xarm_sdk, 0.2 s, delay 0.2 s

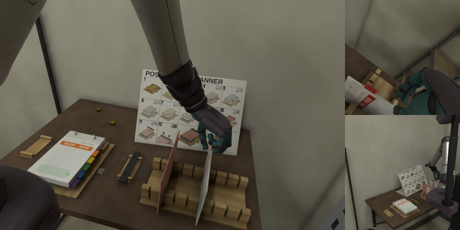R 416 -351 209, 0 0 -100, -8 -100 0, 12, tips 15 34 125, 23 60 125, 7 61 125, -10 41 66, -21 39 59. Base. Camera -56 -287 592, 84 9 -53, 15 -99 7
arm.set_servo_cartesian([415.9, -350.7, 209.1, 179.9, 0.2, -4.5])
arm.set_gripper_position(103)
arm.move_thumb(15.2, 33.7, 124.5)
arm.move_index(23.5, 60.1, 125.2)
arm.move_middle(6.7, 60.5, 125.4)
arm.move_ring(-9.7, 40.6, 66.3)
arm.move_little(-21.5, 39.2, 59.3)
base.move(0.0, 0.0, 0.0)

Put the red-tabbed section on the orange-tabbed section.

arm.set_servo_cartesian([415.1, -360.7, 198.1, 178.2, 0.3, -4.5])
arm.set_gripper_position(101)
arm.move_thumb(15.4, 33.7, 124.5)
arm.move_middle(6.8, 60.9, 125.2)
arm.move_ring(-9.7, 40.6, 66.4)
arm.move_little(-21.2, 39.3, 59.3)
base.move(0.0, -0.2, 0.0)
